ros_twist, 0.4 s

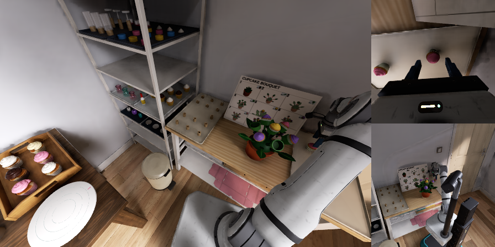R 610 -360 79, -4 -17 -98, 97 -25 0, 62. Base. Camera -1 177 641, 64 23 -74, 34 -94 0

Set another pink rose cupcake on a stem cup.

twist: {linear: {x: -0.007, y: -0.024, z: -0.087}, angular: {x: 0.00, y: 0.00, z: 0.00}}
gripper: {position: 0.022}
cmd_vel: {linear: {x: 0.000, y: 0.000}, angular: {z: 0.000}}
